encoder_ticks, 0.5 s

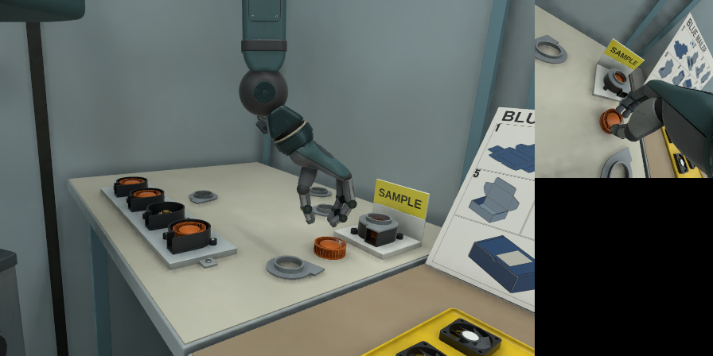R joints 67 70 107 -34 0, 270 -455 65, 0 0 -100, 39 -92 0, 23, tips 15 28 124, 24 66 126, 6 66 125. Torso joints 914. Base. Camera -354 -562 286, 92 31 -24, 33 -94 5
2809,2850,3261,1661,2049,23,15,28,124,24,66,126,6,66,125,914,0,0,2048

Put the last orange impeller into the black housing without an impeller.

2817,2872,3216,1684,2049,23,15,27,124,24,66,126,6,66,125,914,0,0,2048
